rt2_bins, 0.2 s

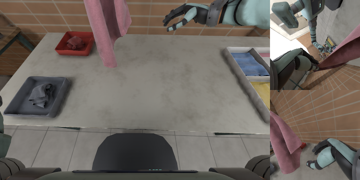R 545 -118 272, -12 86 -50, 99 14 0, 30, tips 13 18 105, 18 61 105, 4 61 105. L 558 108 471, 60 -72 -36, 77 64 0, 0, tips 9 -38 105, 18 -40 105, 1 -41 106. Base. Head 0 49. Camera 191 0 451, 46 0 -89, 0 -100 0

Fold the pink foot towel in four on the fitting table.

0 128 128 128 128 128 128 158 128 128 128 128 128 128 128 128 128 128 128 128 128 128 128 255 128 128 128 128 128 128 128 128 128 128 128 128 128 128
